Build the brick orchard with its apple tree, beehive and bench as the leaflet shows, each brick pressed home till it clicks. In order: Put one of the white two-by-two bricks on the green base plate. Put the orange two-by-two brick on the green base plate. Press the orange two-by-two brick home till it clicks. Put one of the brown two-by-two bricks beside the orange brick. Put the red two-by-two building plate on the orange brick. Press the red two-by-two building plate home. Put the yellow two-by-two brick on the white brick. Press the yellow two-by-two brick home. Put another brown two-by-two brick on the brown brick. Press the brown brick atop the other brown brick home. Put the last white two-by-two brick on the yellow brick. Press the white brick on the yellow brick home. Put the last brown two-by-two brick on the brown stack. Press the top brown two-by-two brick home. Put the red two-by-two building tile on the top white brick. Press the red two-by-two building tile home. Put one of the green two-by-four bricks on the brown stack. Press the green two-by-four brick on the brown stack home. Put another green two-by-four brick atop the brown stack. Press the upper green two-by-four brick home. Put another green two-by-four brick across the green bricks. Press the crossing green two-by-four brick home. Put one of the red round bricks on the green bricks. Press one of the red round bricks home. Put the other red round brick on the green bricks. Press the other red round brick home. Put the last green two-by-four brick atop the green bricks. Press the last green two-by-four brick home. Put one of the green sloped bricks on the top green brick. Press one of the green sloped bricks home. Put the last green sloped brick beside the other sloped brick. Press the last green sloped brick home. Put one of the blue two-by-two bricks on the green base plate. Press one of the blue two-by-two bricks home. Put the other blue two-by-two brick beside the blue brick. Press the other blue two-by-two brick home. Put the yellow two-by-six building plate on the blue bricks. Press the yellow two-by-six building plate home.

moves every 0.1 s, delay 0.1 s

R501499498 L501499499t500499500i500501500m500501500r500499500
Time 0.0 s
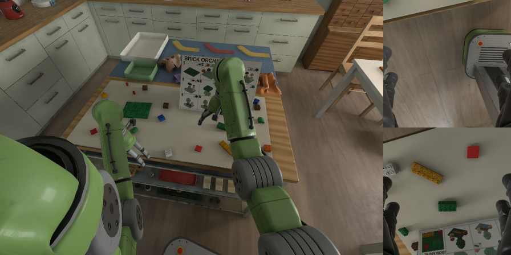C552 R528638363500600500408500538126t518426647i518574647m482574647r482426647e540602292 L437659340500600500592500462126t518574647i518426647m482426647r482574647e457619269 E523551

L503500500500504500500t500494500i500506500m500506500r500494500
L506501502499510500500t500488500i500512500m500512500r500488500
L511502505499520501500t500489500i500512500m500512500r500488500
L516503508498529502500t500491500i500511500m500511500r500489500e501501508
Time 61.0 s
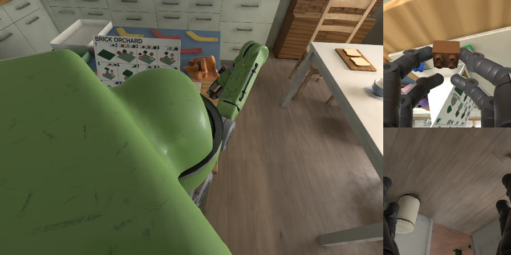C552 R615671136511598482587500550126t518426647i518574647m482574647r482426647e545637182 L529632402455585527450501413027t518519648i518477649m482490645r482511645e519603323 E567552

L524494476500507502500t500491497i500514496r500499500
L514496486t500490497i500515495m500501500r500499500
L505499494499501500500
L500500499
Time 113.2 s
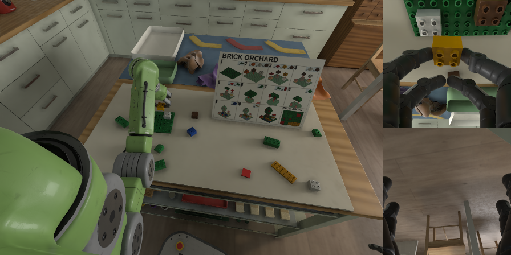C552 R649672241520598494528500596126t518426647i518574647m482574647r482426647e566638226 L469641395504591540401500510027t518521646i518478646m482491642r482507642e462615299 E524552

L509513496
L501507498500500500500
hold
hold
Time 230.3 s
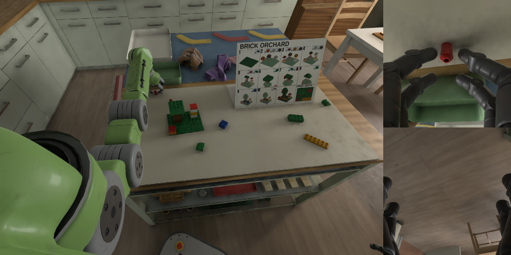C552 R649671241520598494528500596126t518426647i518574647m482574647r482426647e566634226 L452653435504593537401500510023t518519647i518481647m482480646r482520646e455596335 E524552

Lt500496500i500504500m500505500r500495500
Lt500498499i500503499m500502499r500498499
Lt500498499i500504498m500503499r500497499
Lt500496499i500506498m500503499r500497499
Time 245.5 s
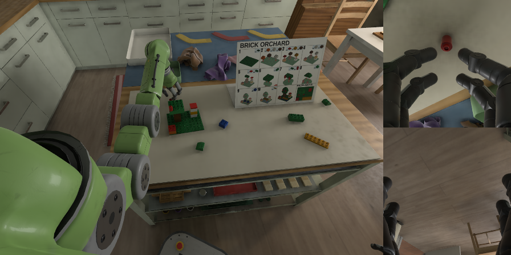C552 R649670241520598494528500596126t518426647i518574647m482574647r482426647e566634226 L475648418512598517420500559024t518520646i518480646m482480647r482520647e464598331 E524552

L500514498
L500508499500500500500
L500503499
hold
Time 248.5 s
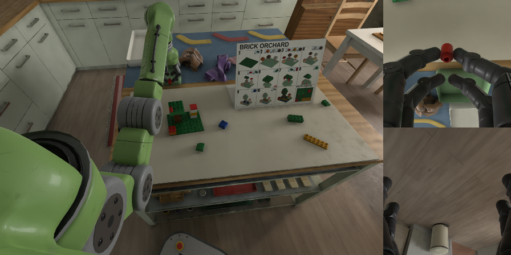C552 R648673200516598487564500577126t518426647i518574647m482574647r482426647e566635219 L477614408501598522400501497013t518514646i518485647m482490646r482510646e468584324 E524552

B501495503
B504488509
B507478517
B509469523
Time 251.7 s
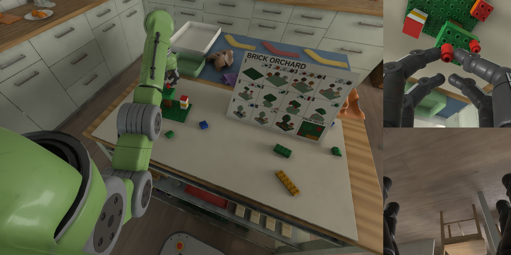C552 R648673201516598487563500577126t518426647i518574647m482574647r482426647e565635220 L474619406498598522401501485013t518514647i518485646m482490646r482510646e467587322 E524552

L498515497500495500500
L500507498
L500502499
hold
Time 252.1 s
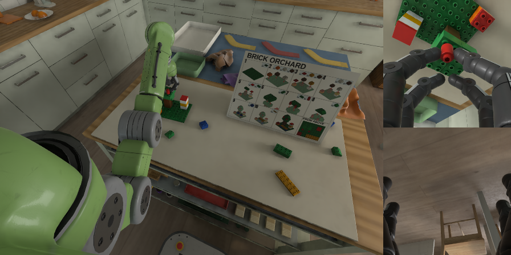C552 R648673201516598487563500577126t518426647i518574647m482574647r482426647e565635220 L473625405496598521402501478013t518514647i518486646m482490646r482510646e467592320 E524552

hold
L500501499501500500500
L501503499501500501500
L502504499
L501503499
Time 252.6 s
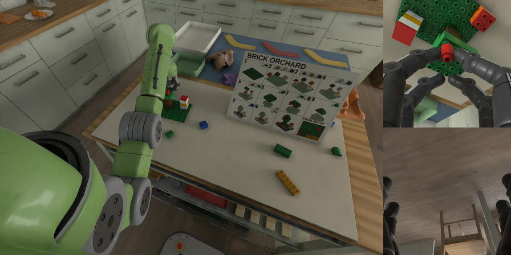C552 R648673201516598487563500577126t518426647i518574647m482574647r482426647e566635220 L473626405496597522402501478013t518514647i518486646m482490646r482510646e467593320 E524552

L500502499
L499501499
L499501499
L499501499
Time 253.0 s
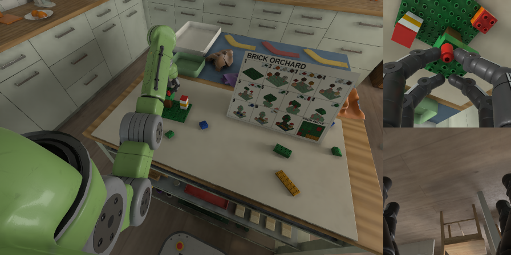C552 R648673201516598487563500577126t518426647i518574647m482574647r482426647e565635220 L474627405495597522402500478013t518514647i518486646m482490646r482510646e467594319 E524552

L500501500
L500501500t500498500i500503499
Lt500499500i500501500
L499499499t500501500i500499500m500499500r500501500
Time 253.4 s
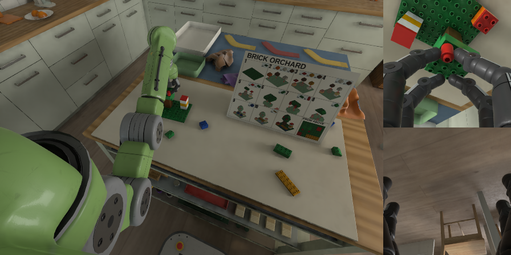C552 R648673201516598487563500577126t518426647i518574647m482574647r482426647e565635220 L474628405496597522402500478013t518514647i518485646m482490646r482510646e467594320 E524552

Li500498500m500498500r500502500
Lt500502500i500498500m500497500r500503500
Lt500503500i500497500m500497500r500503500
Lt500503500i500497500m500494501r500506501
Li500498500m500494501r500506501
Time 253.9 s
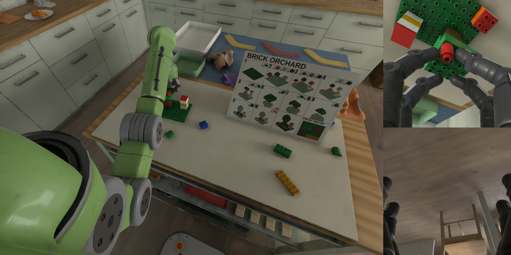C552 R648673201516598487563500577126t518426647i518574647m482574647r482426647e565635220 L474628405496597522402500478020t518518647i518482647m482486646r482513646e467594320 E524552

Lt500501500
Lr500503500
Lr500502500
Lm500499500
L499498499
L499495499
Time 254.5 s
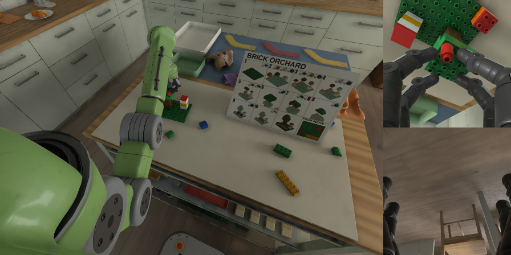C552 R648673201516598487563500577126t518426647i518574647m482574647r482426647e565635220 L474628405496597522402500478022t518518647i518481647m482482647r482519646e467594320 E524552

L500491499
L500489500499501500500
L499488500
L499492500499501500500
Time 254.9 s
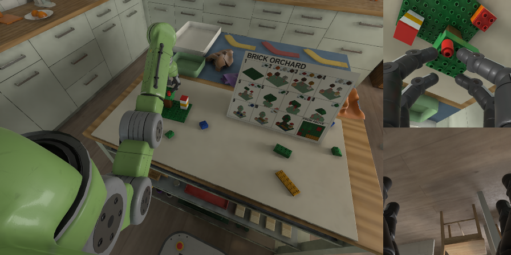C552 R648673201516598487563500577126t518426647i518574647m482574647r482426647e565635220 L474625405496598522402500479022t518518647i518481647m482481647r482519646e467592320 E524552

hold
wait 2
L499500499t500497500i500503500m500503500r500498500
L499501499500499499500t500496499i500504499m500504499r500496499
Lt500489496i500515495m500515495r500485495
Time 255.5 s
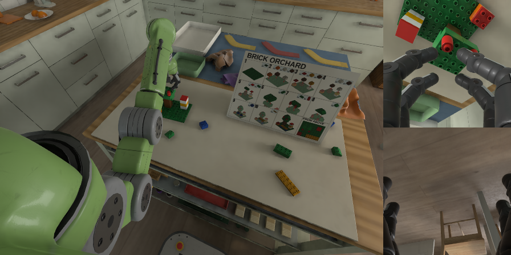C552 R648673201516598487563500577126t518426647i518574647m482574647r482426647e565635220 L474623405496598521402500480021t518518647i518482647m482482647r482519646e467590321 E524552

Lt500496500i500504500m500504500r500497500
Lt500497501i500502501m500502501r500498501
Li500499503m500499503r500501503
Lt500495498i500507498m500507498r500493498
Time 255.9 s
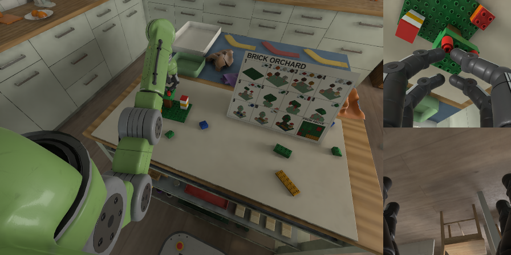C552 R648673201516598487563500577126t518426647i518574647m482574647r482426647e565635220 L474623405496598521402501479006t518511647i518489646m482489646r482512646e467590321 E524552

Lt500487494i500520491m500520491r500481491
Lt500499499i500502499m500502499r500498499
Lt500503502i500495502m500496502r500504502
L500501500i500495502
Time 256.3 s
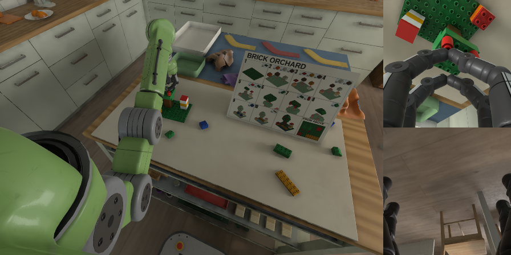C552 R648673201516598487563500577126t518426647i518574647m482574647r482426647e565635220 L474623405496598521402501479000t518508645i518493645m482493645r482508645e467590321 E524552

L500503499
L499503499
L499503499
L499504499
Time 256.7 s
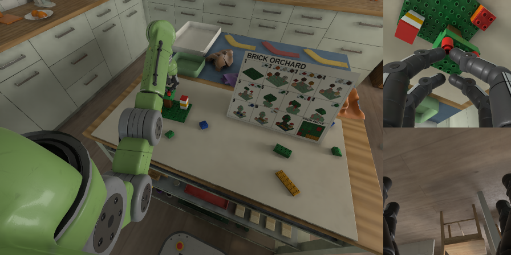C552 R648673201516598487563500577126t518426647i518574647m482574647r482426647e565635220 L474625406496598521402501479004t518510647i518490646m482491646r482510646e467591321 E524552

L500505499m500499500
Lt500501500
L499503499
hold
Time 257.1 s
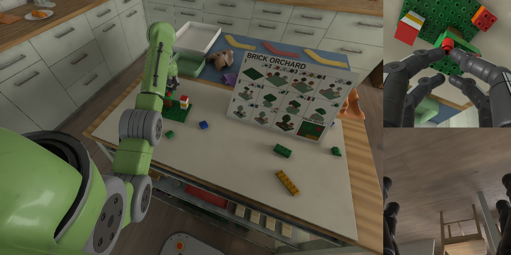C552 R648673201516598487563500577126t518426647i518574647m482574647r482426647e565635220 L474626406497598521402501479005t518510647i518489646m482490646r482510646e467591321 E524552

hold
L499500499i500501500
L499498499t500499500i500501500
L499495499i500501501
L499493499
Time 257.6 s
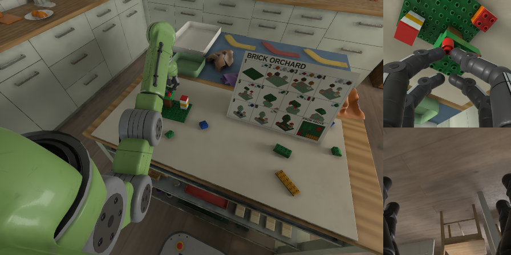C552 R648673201516598487563500577126t518426647i518574647m482574647r482426647e565635220 L474625405497598521402501479006t518511647i518489646m482490646r482510646e467591321 E524552

hold
hold
Li500500499
L499499500
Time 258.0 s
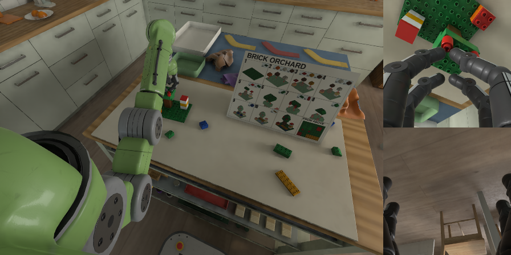C552 R648673201516598487563500577126t518426647i518574647m482574647r482426647e565635220 L474624405496598521402501479004t518510646i518490647m482490646r482510646e467590321 E524552

hold
Lt500503500i500497500m500497500r500503500
L500498499t500509500i500491500m500491500r500509500
L500497499
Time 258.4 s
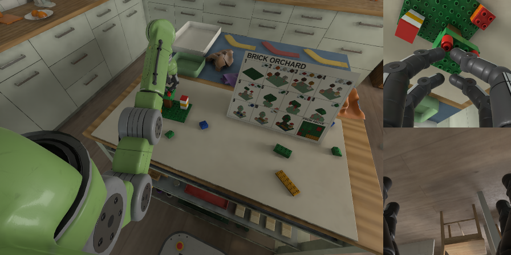C552 R648673201516598487563500577126t518426647i518574647m482574647r482426647e565635220 L474624406496598521402501479007t518511647i518489646m482489646r482512646e467590321 E524552

hold
hold
hold
hold
L499499498500500501500t500496500i500504500m500504500r500496500
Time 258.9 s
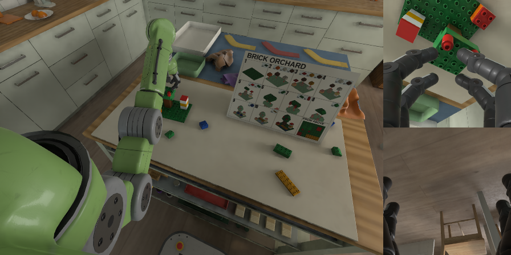C552 R648673201516598487563500577126t518426647i518574647m482574647r482426647e565635220 L474623406496598521402501479022t518519647i518481646m482481646r482519646e467590321 E524552

L500500497t500495498i500507498m500507498r500493498
Lt500499500i500501500m500501500r500499500
Lt500496501i500504501m500504501r500497501
L499499499499500500500t500498501
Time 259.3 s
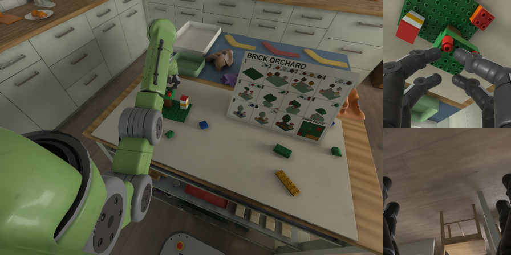C552 R648673201516598487563500577126t518426647i518574647m482574647r482426647e565635220 L474623405496598521402500479014t518515646i518485646m482485646r482515645e468590321 E524552

Lt500496500i500504500m500504500r500497500
Lt500497499i500504499m500504499r500496499
Lt500489495i500515493m500515493r500485493
Lt500498500i500501500m500502500r500499500
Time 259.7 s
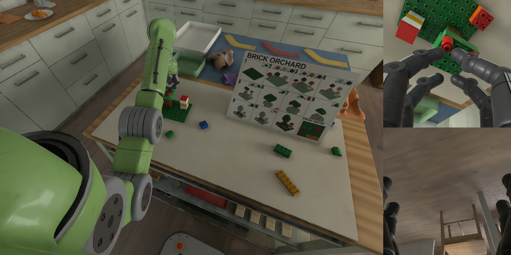C552 R648673201516598487563500577126t518426647i518574647m482574647r482426647e565635220 L474623405495598520402500479001t518509645i518492645m482492645r482509645e468589321 E524552

Lt500498500i500503499m500503499r500497499
Lt500494498i500510496m500510496r500491497
Lt500502501i500497502m500497502r500502502
L499501499i500496502m500496502r500503502
L499503499
L499504499
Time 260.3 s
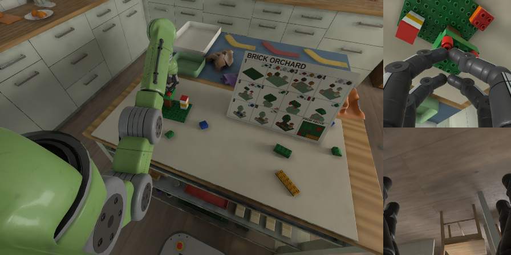C552 R648673201516598487563500577126t518426647i518574647m482574647r482426647e565635220 L474624405495598520402500479001t518509646i518492646m482492646r482509646e468590321 E524552

L500503499
L500502500
L499502500
L498502500i500499500
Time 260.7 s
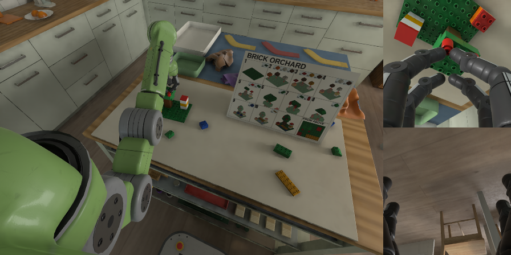C552 R648673201516598487563500577126t518426647i518574647m482574647r482426647e565635220 L474625405495598520402500479004t518510646i518490647m482490646r482510646e468591321 E524552

hold
L499502499
L499503499
L499503499
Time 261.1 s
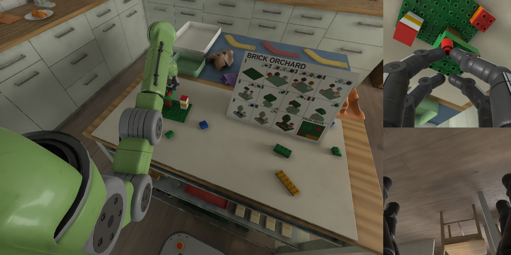C552 R648673201516598487563500577126t518426647i518574647m482574647r482426647e565635220 L474626405496598520402500479005t518510646i518489646m482490646r482510646e467591321 E524552

hold
hold
hold
L499500500
L499497500t500499500i500501501
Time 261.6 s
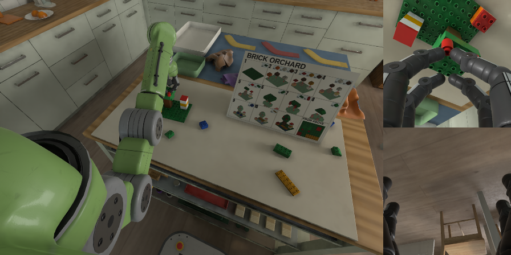C552 R648673201516598487563500577126t518426647i518574647m482574647r482426647e565635220 L474626405496598520402500479005t518510647i518489646m482490646r482510646e467591321 E524552

L499495499
L499493499
hold
hold
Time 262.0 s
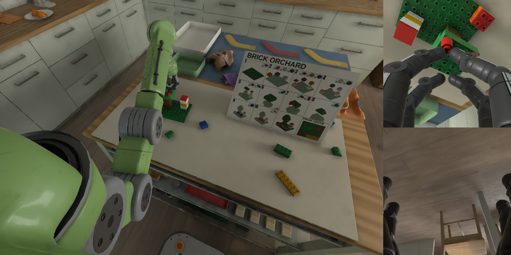C552 R648673201516598487563500577126t518426647i518574647m482574647r482426647e565635220 L474624405495598520402500479004t518510647i518490647m482490646r482510646e467590321 E524552

hold
L499499499
L500498499
L500494499500501500500
L502490498t500503500i500497499m500497500r500503500
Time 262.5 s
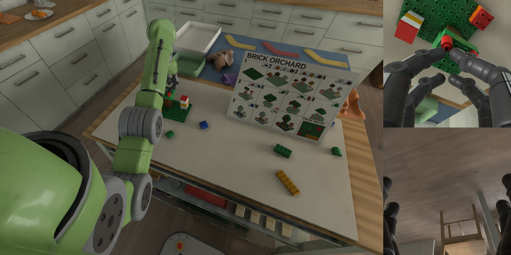C552 R648673201516598487563500577126t518426647i518574647m482574647r482426647e565635220 L474623405496598520402500479003t518510647i518490647m482490646r482510646e468589321 E524552

L511487493500503500500t500509500i500492499m500492500r500508500
L524487487500505500500t500514500i500486500m500486500r500513500
L538492480500507500500t500516500i500483500m500483500r500517500
L549499475500509500500t500517500i500481500m500481500r500518500e520506484
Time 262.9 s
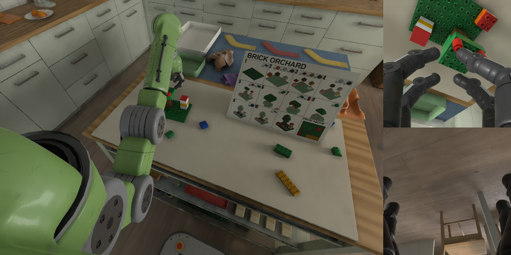C552 R648673201516598487563500577126t518426647i518574647m482574647r482426647e566635220 L481619402496598520401500484024t518521647i518481647m482481646r482519646e470587320 E524552

L554505472500510500500t500517500i500481500m500481500r500519500e521510483
Re501500500 L555508472500511500500t500517500i500481500m500481500r500519500e521510485
L555509472499511500500t500512500m500487500e521507485
L555510472499511499500e521506486
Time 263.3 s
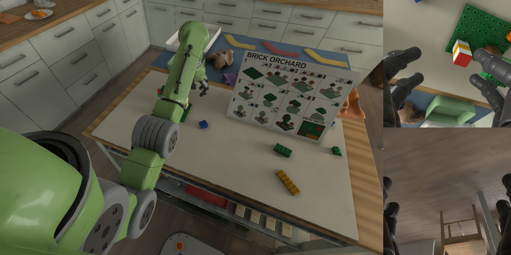C552 R648673201516598487563500577126t518426647i518574647m482574647r482426647e565635220 L507621389499598521400499501071t518544647i518457647m482457647r482543647e480591311 E524552

Re500500500 L555511472499511499500e521507488
L555511472500511500500
L555511473500511499500
L555512473499511499500
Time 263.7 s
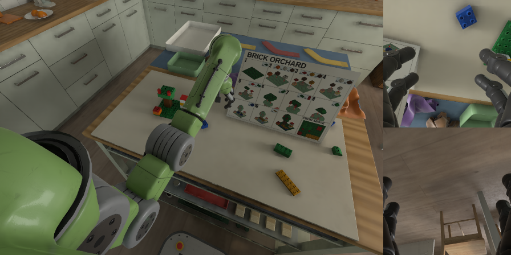C552 R648672201516598487563500577126t518426647i518574647m482574647r482426647e565635220 L531626378503598521402499517076t518546647i518454647m482454647r482546646e489594305 E524552

L554511473499511499500
L554511472500511499500
L553512472500510499500
L553513472500510499500
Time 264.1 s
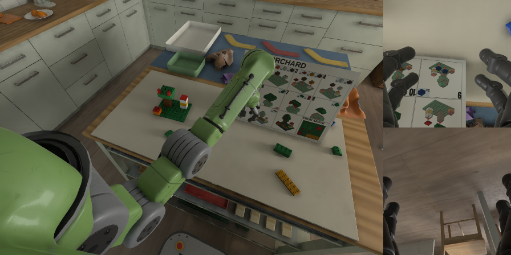C552 R648672201516598487563500577126t518426647i518574647m482574647r482426647e565635220 L552630368505598519405499531076t518546647i518454647m482454647r482546646e497594303 E524552

L554513473500511499500
L554513473500511499500
L554514473500511499500
L552516474500511499500
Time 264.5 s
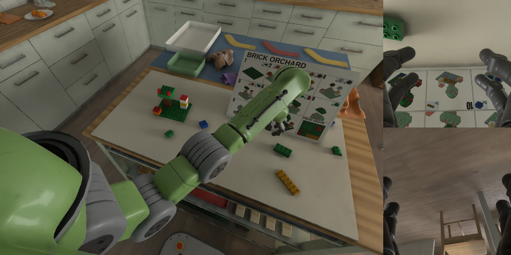C552 R648672201516598487563500577126t518426647i518574647m482574647r482426647e565635220 L578637355508598518412499547076t518546647i518454647m482454647r482546646e512592299 E524552

L547517476501510498500
L540517479501508498500
L527514485500506499500
L515510492500504499500
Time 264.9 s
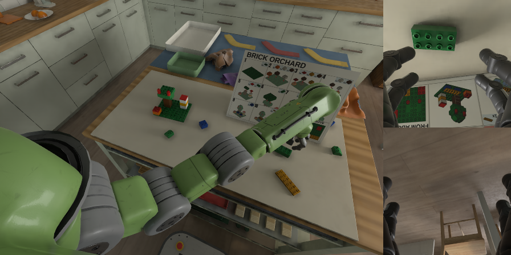C552 R648673201516598487563500577126t518426647i518574647m482574647r482426647e565635220 L595644346510598516418499557076t518546647i518454647m482454647r482546646e522590297 E524552

L505505498
hold
hold
hold
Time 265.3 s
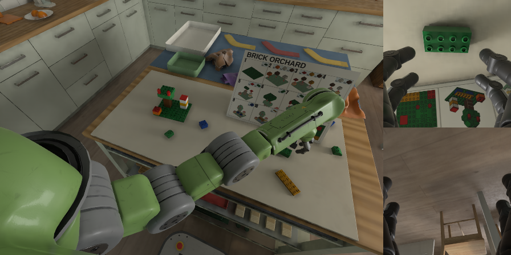C552 R648672201516598487563500577126t518426647i518574647m482574647r482426647e565635220 L597646346511598516419500559076t518546647i518454647m482454647r482546646e523590297 E524552

hold
hold
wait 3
L498507499
L498516499500500499500
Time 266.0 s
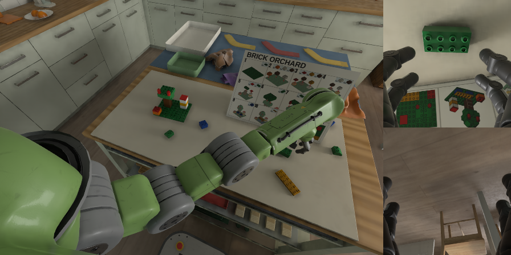C552 R648672201516598487563500577126t518426647i518574647m482574647r482426647e565635220 L597647346512598517419500559076t518546647i518454647m482454647r482546646e522591297 E524552

L498519499
L498515500
L498509500
hold
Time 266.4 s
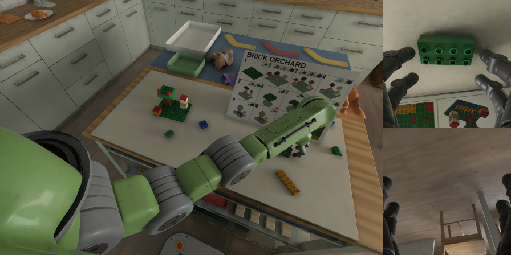C552 R648672201516598487563500577126t518426647i518574647m482574647r482426647e565635220 L597653346512598516419500559076t518546647i518454647m482454647r482546646e522594297 E524552

hold
L499499499t500497500i500503500m500503500r500497500
Lt500492500i500508500m500508500r500491500
Lt500488500i500512500m500512500r500488500
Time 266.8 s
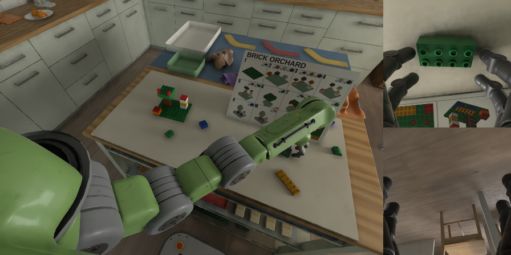C552 R648672201516598487563500577126t518426647i518574647m482574647r482426647e565635220 L597654346512598516419500559073t518544647i518455647m482455647r482545646e522594297 E524552

Lt500488500i500512500m500512500r500488500
Lt500498500i500503500m500503500r500497500
Lt500496499i500509499m500505499r500495499
Lt500492498i500515498m500509498r500491498
